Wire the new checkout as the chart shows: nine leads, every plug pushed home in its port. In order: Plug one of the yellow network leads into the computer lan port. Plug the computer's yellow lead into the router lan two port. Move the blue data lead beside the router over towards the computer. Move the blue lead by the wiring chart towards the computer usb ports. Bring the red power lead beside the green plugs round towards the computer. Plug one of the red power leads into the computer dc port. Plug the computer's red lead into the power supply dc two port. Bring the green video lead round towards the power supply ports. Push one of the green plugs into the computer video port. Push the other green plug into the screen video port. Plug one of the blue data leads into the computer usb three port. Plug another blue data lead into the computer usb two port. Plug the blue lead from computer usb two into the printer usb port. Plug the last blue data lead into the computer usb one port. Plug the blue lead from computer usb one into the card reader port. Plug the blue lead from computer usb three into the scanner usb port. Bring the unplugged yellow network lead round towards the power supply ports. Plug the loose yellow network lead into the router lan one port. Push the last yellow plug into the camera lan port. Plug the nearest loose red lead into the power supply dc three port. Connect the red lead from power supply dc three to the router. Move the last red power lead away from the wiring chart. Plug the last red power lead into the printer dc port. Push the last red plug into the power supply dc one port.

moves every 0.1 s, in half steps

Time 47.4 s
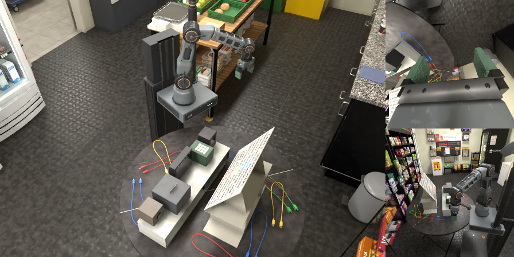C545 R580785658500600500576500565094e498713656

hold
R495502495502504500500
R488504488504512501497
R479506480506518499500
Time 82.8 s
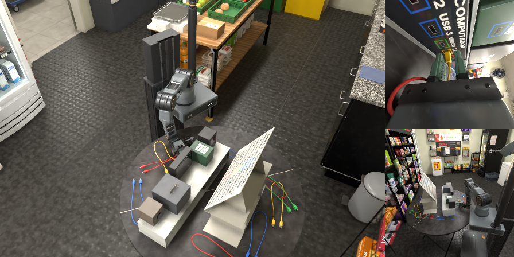C545 R492861552546506412497400491022e465776582

R481476505523508481500
R480474499526510480500
R480472497526508478503
R478472496526508478500
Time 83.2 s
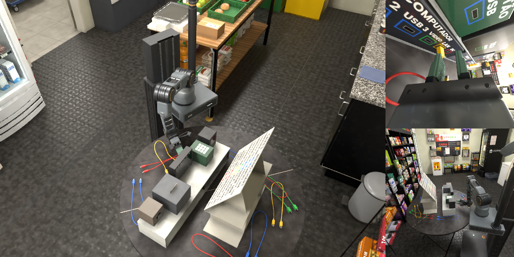C545 R487855552542516411480406473026e463765586

R478472498526508480500
R480472497528508480500
R480474497528508480500
R479480495526510478500
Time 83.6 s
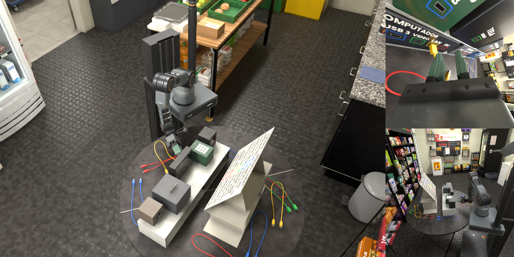C545 R482850551540528413463418457025e462752592

R477484494524510478500
R473490492522510477500
R473498490522512477503
R474504486522514475500
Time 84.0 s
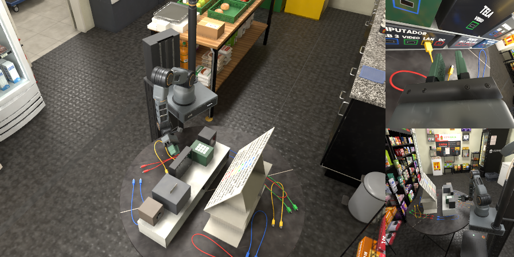C545 R476848549538536415445435448025e460746597

R476508486520514475504
R476510486520512477500
R474508484520512477505
R474508484520514475500
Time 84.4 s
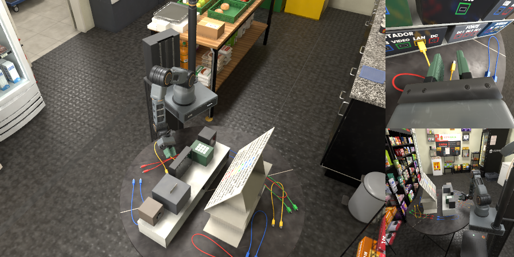C545 R471850546537542417429455445030e458746598

R474508486522514475500
R474508486522514475500
R476508486520512477500
R478512484520512477500
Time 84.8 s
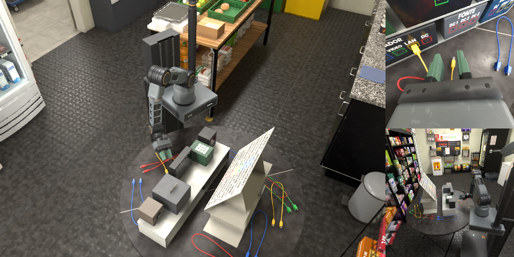C545 R465852543538548421417479448030e456746599

R481516481518514479505
R487522480513514480500
R491526482511512484500
R494522485508508487500
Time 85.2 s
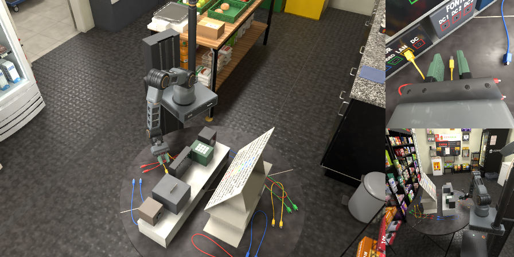C545 R462857538538550422411497455032e455750597

R498516489504506490505
R499508494503504494497
R500502498
hold
hold
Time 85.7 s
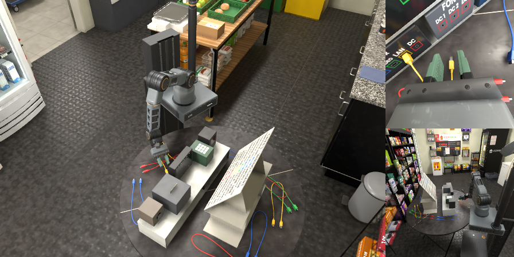C545 R462859537538550422410501457032e454752596

hold
R502510500498504500500
R504518501498506500503
R504522501500506502500
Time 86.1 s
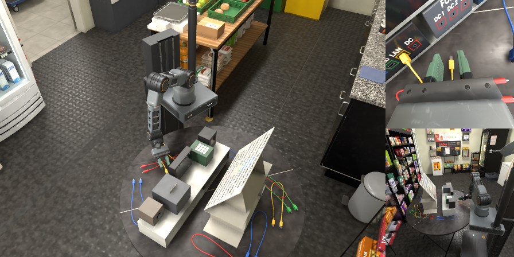C545 R463862537535550421409500459032e454754595

R504524501500506502496
R504524501500508500500
R502524500500508500492
R502524498
